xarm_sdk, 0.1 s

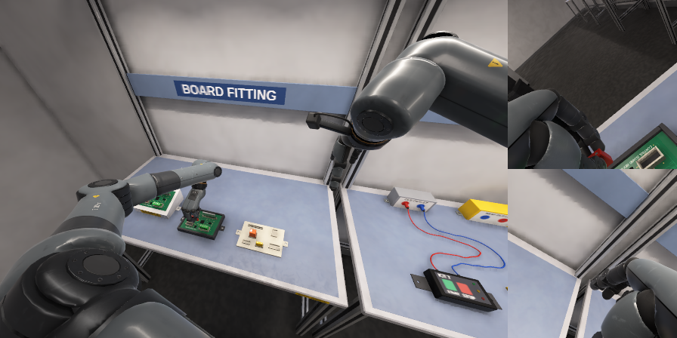R 505 -8 480, 0 0 -100, 100 0 0, 96, tips 17 -13 122, 29 106 123, 6 107 125, -18 107 121. L 417 472 106, -8 -3 -100, 99 15 -8, 2, tips 17 -37 122, 24 -56 124, 6 -56 124, -13 -42 56. Base. Camera 127 37 745, 70 33 -63, 43 -90 0
right.set_servo_cartesian([504.9, -8.1, 479.9, 180.0, 0.0, 90.0])
right.set_gripper_position(850)
right.move_thumb(16.8, -12.6, 122.0)
right.move_index(29.1, 106.0, 123.5)
right.move_middle(5.6, 106.9, 124.6)
right.move_ring(-18.0, 106.8, 121.1)
left.set_servo_cartesian([416.8, 472.3, 106.1, -175.5, 0.8, 98.5])
left.set_gripper_position(22)
left.move_thumb(16.9, -37.0, 122.3)
left.move_index(24.3, -56.4, 124.3)
left.move_middle(5.6, -55.5, 124.0)
left.move_ring(-13.5, -41.9, 56.4)
base.move(0.0, 0.0, 0.0)

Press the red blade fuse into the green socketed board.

right.set_servo_cartesian([505.3, -8.3, 479.7, 180.0, 0.0, 90.0])
left.set_servo_cartesian([411.7, 511.1, 94.9, -174.8, 0.5, 98.0])
left.set_gripper_position(0)
left.move_thumb(21.2, -68.9, 106.3)
left.move_index(22.3, -38.4, 116.3)
left.move_middle(5.6, -38.6, 114.7)
left.move_ring(-13.3, -41.9, 56.3)
base.move(-0.1, 0.0, 0.0)
